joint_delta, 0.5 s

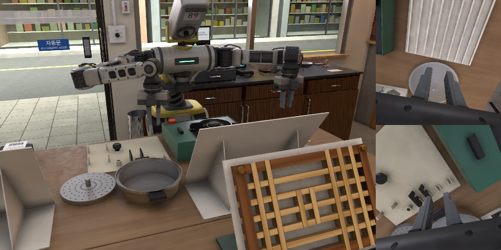R joints 83 57 -74 118 -89 100 -97, 386 -223 150, 0 0 -100, 38 92 0, 20. L joints 88 65 -77 101 91 -102 36, 432 334 174, -1 0 -100, 1 100 0, 24. Torso joints 378. Base. Camera 1477 -443 564, -89 29 -36, 31 95 -1

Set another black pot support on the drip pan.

R479556500456477483207500
